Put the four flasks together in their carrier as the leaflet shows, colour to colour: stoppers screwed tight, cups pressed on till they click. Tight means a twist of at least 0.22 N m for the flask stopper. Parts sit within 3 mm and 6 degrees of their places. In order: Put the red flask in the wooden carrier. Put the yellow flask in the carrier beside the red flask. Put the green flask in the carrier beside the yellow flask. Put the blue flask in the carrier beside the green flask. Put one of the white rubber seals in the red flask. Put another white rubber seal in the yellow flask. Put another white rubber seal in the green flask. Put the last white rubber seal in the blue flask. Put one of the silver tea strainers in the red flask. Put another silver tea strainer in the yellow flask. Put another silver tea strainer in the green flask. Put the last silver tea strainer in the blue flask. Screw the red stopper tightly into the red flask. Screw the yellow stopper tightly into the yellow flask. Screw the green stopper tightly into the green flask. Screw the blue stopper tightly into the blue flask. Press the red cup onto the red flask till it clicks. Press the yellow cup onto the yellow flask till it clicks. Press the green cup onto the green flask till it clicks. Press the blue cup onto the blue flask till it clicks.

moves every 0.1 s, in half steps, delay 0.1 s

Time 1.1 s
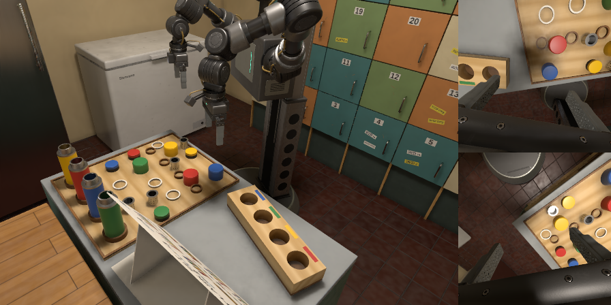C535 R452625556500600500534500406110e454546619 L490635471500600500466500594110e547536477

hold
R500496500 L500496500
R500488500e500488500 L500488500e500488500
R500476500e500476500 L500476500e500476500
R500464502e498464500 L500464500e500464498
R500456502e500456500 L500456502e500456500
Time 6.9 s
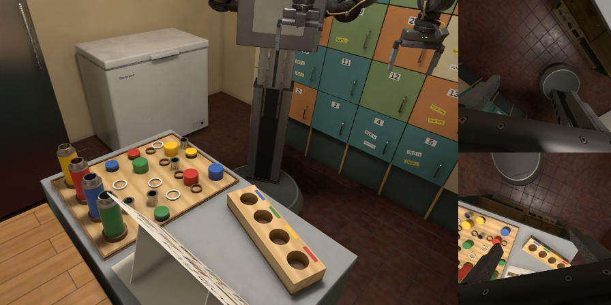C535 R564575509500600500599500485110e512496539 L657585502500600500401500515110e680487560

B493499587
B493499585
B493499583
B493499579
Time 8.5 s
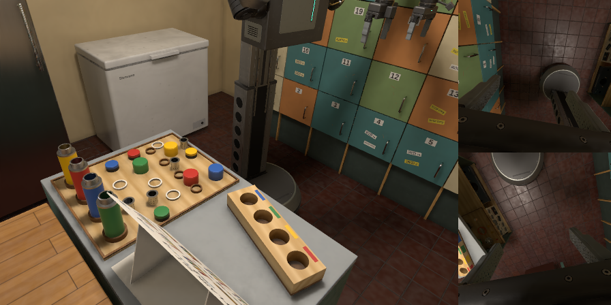C535 R639575553500600500582500558110e579496538 L711585613500600500418500442110e689486667

L498500498 B499500518
B499500512
R498500496 L500500494 B499500507
B503500499
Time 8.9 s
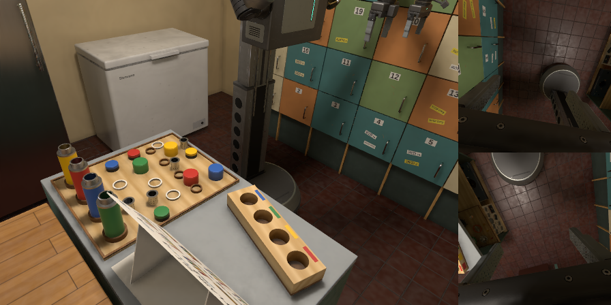C535 R642575557500600500579500561110e582496539 L711585620500600500421500438110e687487672

B511499488
B521499477
B531499468
R503504486 L503502486 B541498460
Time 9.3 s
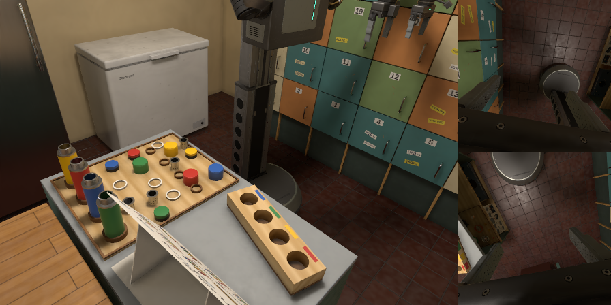C535 R641574550500600499582500557110e581496532 L713585609500600500418500442110e694486658

B549498449
B556497441
L498500496 B562496434
R496500496 L496498494 B567496428
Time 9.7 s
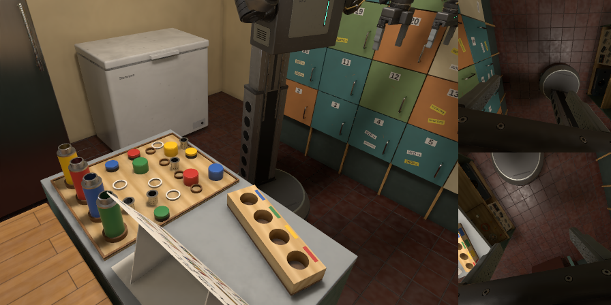C535 R639575519500600500590500544110e575496510 L720585566500600500410500456110e708486615

B570495425
R496502494 B571495422
B571495421
B570495424
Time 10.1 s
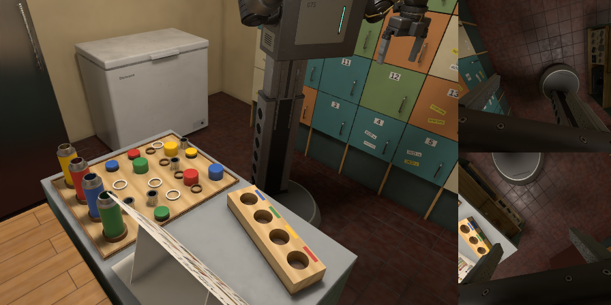C535 R627575478500600500597500523110e563496484 L716585506500600500403500477110e716486557

B568495426
B563496432
B556496439
B549497446
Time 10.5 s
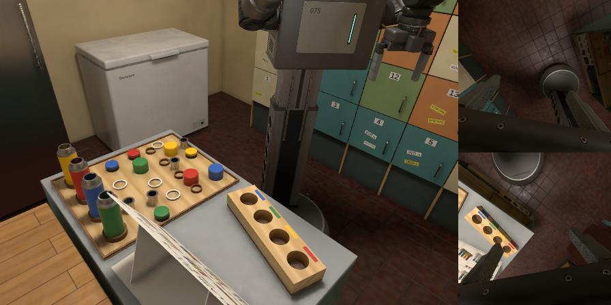C535 R608575443500600500600500502110e546496463 L701585452500600501400500497110e711486504

L500498510 B542497455
R500496508 B532498467
L502498508 B522499478
R504496508 B512499490
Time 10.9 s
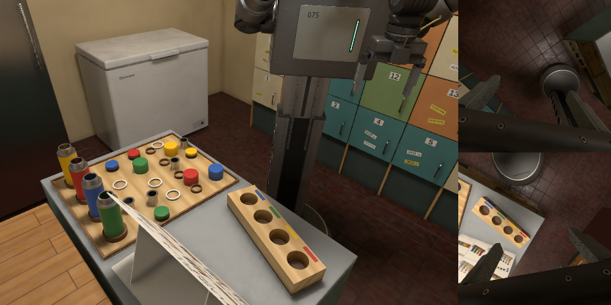C535 R592575425500600500599500490110e536496454 L685586422500600501401500510110e704486476

L507496512
hold
hold
hold
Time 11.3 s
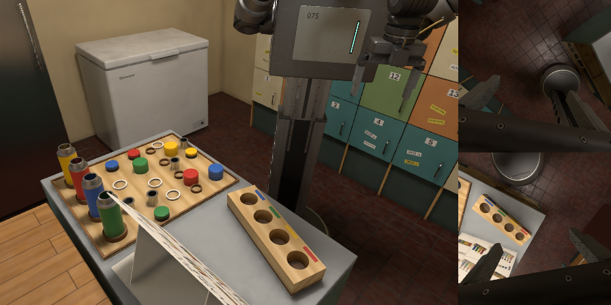C535 R592575424500600500599500489110e536496453 L686585421500600500401500511110e704486475

R496502496
hold
hold
hold
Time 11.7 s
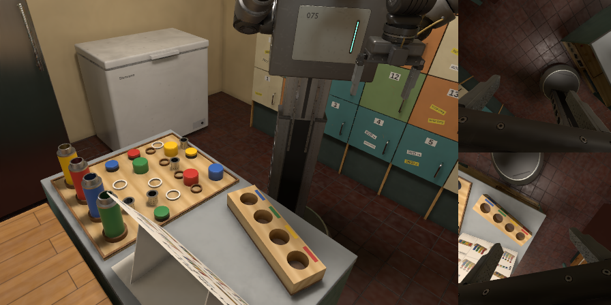C535 R591575423500600500599500489110e536496453 L685585420500600500401500511110e704486474

hold
hold
hold
R482506501500506500500e484494501 L500520496490506500500e530524507
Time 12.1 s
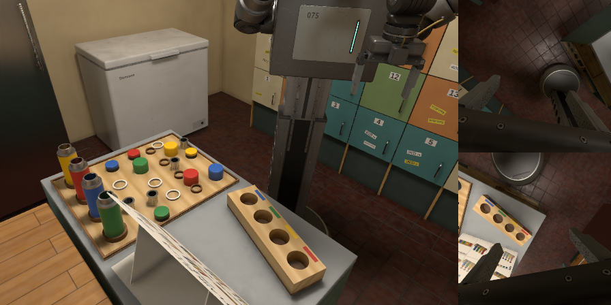C535 R592575424500600500599500489110e536496453 L685585420500600500401500511110e704486474

R464512506500512500464e464488502 L502542494480512503500e559548513
R438520513502524500500e436482501 L504560496472518505500e575568521
R419526518504532500500e416492496 L504566494466520507500e573572527
R399532520504542498500 L502570494464520508500e575580533
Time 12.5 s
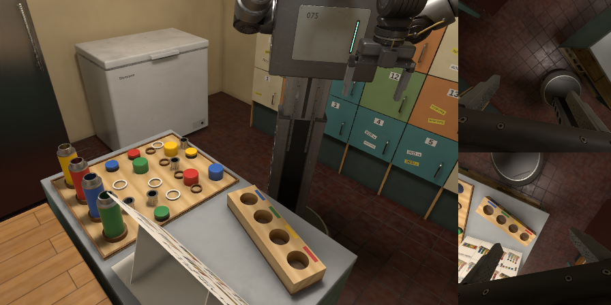C535 R584578425500600500598500478104e525493453 L686593419497599487402500520110e716497478

R387536521504546498500 L498570492464520510500
R383536519504550498500 L498568492466522509500
R385536519506552498500 L500566492466522511500
R395534521504554498500 L504564494468520511500
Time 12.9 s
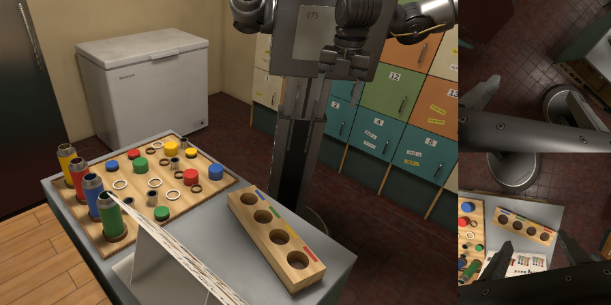C535 R562584429502600502586499449074e502498451 L685607418488593466406500534110e731517486

R399532522504554498500 L502562496469518513500e553628564
R399532520504554498500 L492562494471518513500e534596553
R391534519504558498500 L482564493469520515500
R385536519504562496500e388534539 L474564491469520517500
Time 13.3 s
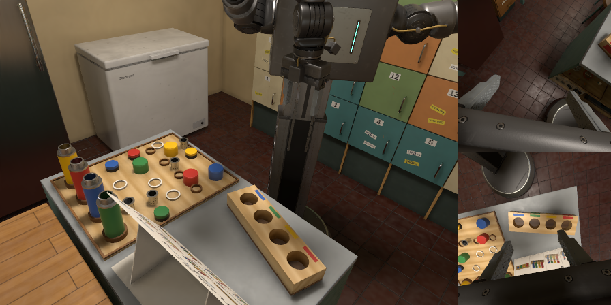C535 R542591433505600504562499421074e480505454 L685619416474583450411500546110e739538496

R383538519504564496500e386536549 L468560489469520517500
R387536519502566496500e388540557 L460554490473520517500
R389536519502568496500e391542565 L450552490477518515500
R389534519500568496500 L431550489483516513500
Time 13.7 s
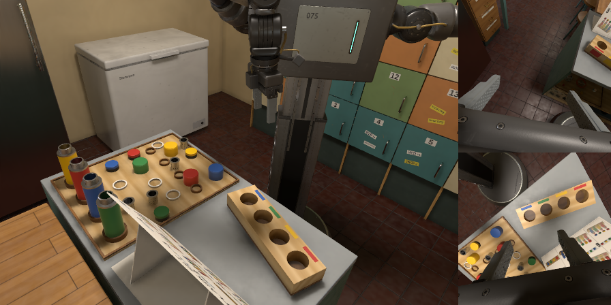C535 R520598437510599502522500402074e458512465 L678631414458568440418500558110e740550497

R387536519500570494500 L411550486486516511500
R385538519500570494500 L393544483490516508500
R383538517500570494500 L385536481490516506464
R385538517500570496500 L379528481492516506500
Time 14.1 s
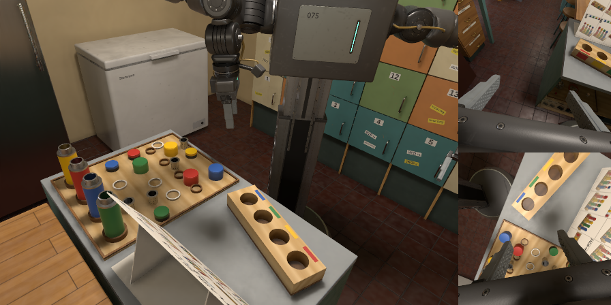C535 R498605440514599496475500403074e439523482 L661640411447560440425500566110e736575494

R387536517498572496500e436550597 L379526481492518508500
R389536517496570496500e448548596 L379522483492518508500
R387536515496570496500 L379522483492516508500
R385538515496570498500 L377520483492516508500
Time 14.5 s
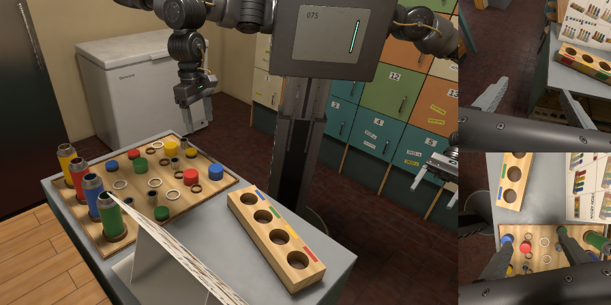C535 R476612444514598488433500425074e428533501 L637645408437553444434500575074e725597487

R383538515496570498500 L377522481492516508500
R383540517496568498500 L377522481492518510500
R383538517494566498500 L379522481494518510500e420564451
R383536517494566500500 L383520481494516510500e418554451
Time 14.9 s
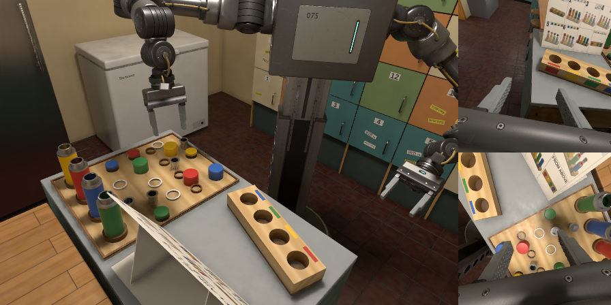C535 R453620447509598480407501463074e423544517 L613649404427546449443500582074e710613478

R383536517494566502500 L387520483494516508500
R381536517496564502500 L397520486494514508500
R381536517494562502500 L413516488496512506500
R383534517494560502500 L438510491498508506500
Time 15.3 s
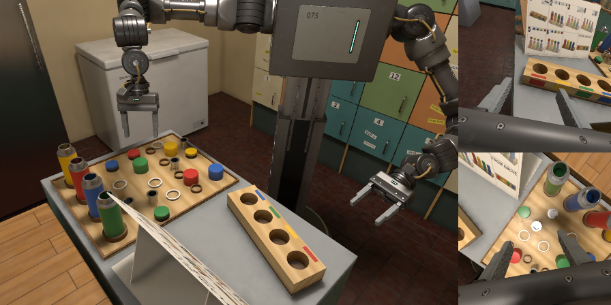C535 R430627450499597476400500506074e422550527 L591653401420540455451500587074e695621470

R381534519494558502500 L458506494498506504500
R383532519496556502500 L478504499
R383534517496554504500
R387538515496550504500
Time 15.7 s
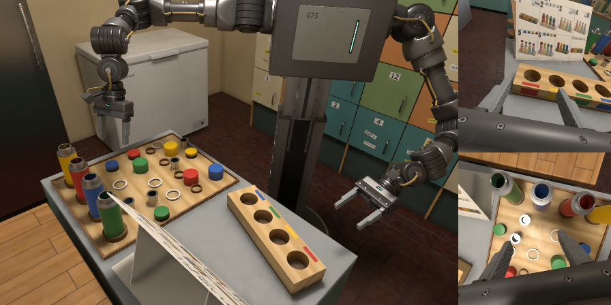C535 R407634455489596475410501544074e422552530 L584655400417537458455500589074e690623468

R388542513496546504500
R404544510496540504500
R424546503496532504500
R452540496498520504500
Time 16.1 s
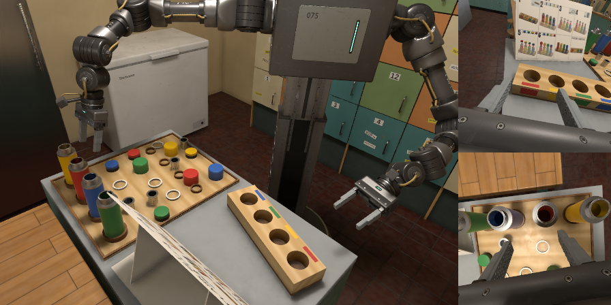C535 R387643458480595478428500569074e423552524 L584655400418538458454500589074e690623468

R474532491
R490520492500502502500
R498508496
hold
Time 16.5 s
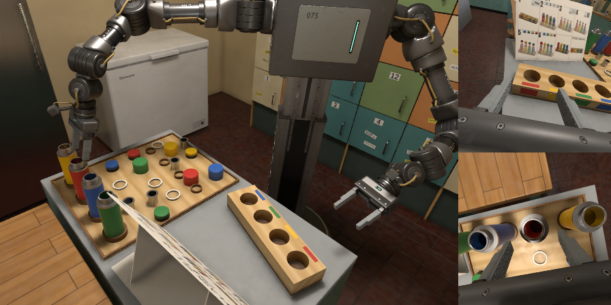C535 R381649457477595480432500574074e423553520 L584655400418538458454500589074e690623469

hold
hold
R498516496
R494536492
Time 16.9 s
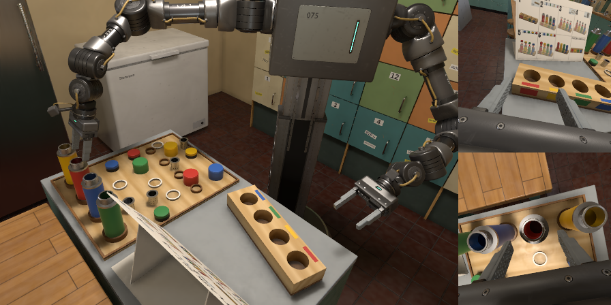C535 R382649457477595479432500574074e423553519 L584655400418538458454500589074e690623469

R487558489
R483568485e510538454
R485570485
R487564489
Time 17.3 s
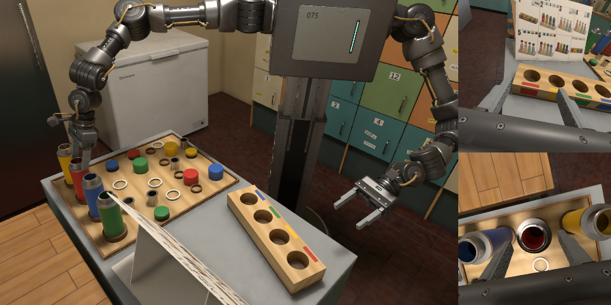C535 R379660454477595480432499574074e424559510 L584655400418538458454500589074e690623469

R489548488498500500500
R492534492
R496518496
hold
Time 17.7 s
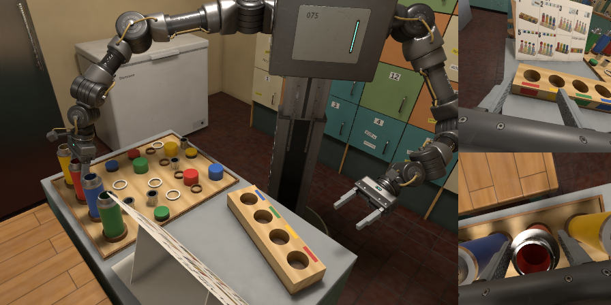C535 R377669453477595479432500574074e426565504 L584655400418538458454500589074e690623469

hold
R502498502500500500460
R502500500500500500460
R500500500500500500460
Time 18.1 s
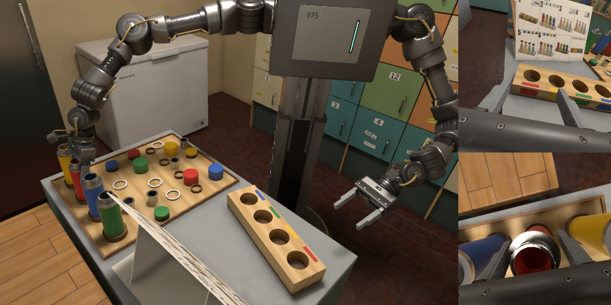C535 R377669453477595479432500574069e426565505 L584655400418538458454500589074e690623469

R500500500500500500460
R500498500500500500490
R500484500500500500490
R500464500500500500490
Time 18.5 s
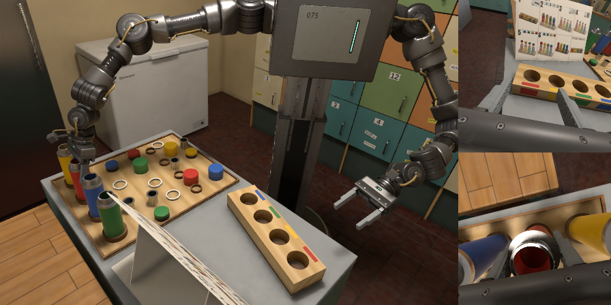C535 R377669453477595479432500574060e426564505 L584655400418538458454500589074e690623469

R500440500
R500424502
R502426500
R500438500
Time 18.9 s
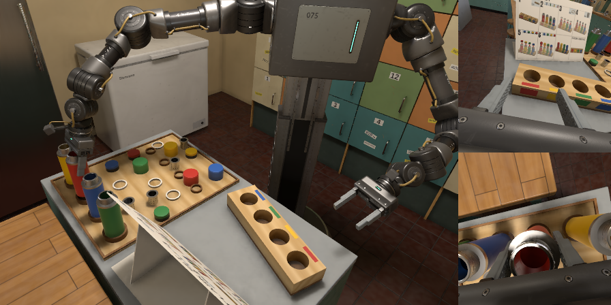C535 R377658453477595479432500574060e424558511 L584655400418538458454500589074e690623469

R500466500
R500486500
hold
hold
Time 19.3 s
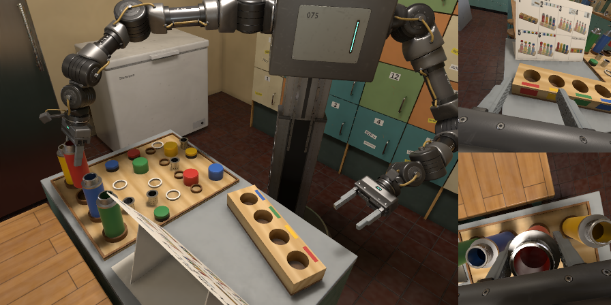C535 R377652453477595479432500574060e424556512 L584655400418538458454500589074e690623469

hold
hold
R518496501
R540496500
R570496503
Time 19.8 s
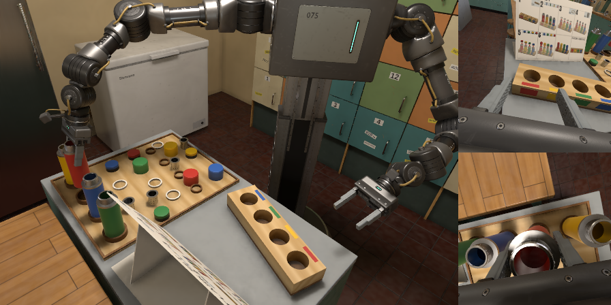C535 R379652453477595479432500574060e423556514 L584655400418538458454500589074e690623469

R592496502500498500500
R610496503500496500500
R618496497500494498500
R622498493
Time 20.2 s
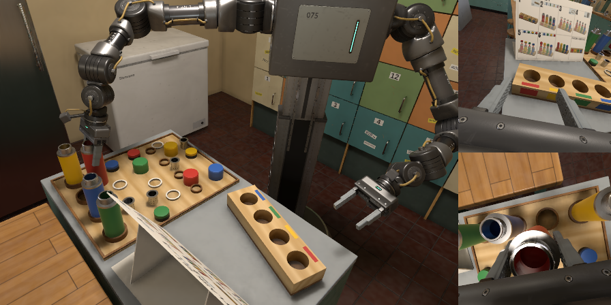C535 R397651453477595479431500573060e423555521 L584655400418538458454500589074e690623469

R622496487500496498500
R621498481500494500500e503494466
R621496471
R618496461500494500500
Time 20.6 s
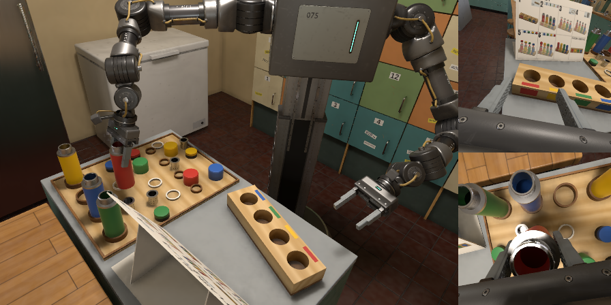C535 R420651450478595478429500570060e423554516 L584655400418538458454500589074e690623469

R614498457502494498500
R612500449502494498500
R610498445500494500500e532498395
R610498441500494500500e541498388
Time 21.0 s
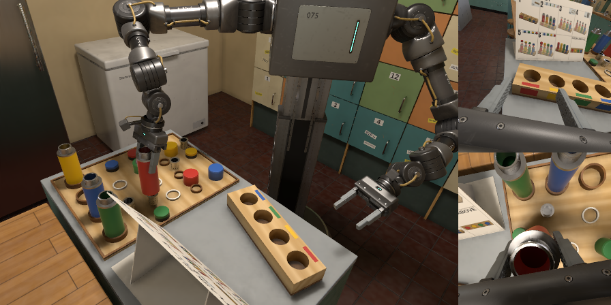C535 R442651441479595477427500568060e427554498 L584655400418538458454500589074e690623469

R607498439500494500500e549500388
R607498439500494498500e557498391
R605498439500494500500
R605496439500494500500
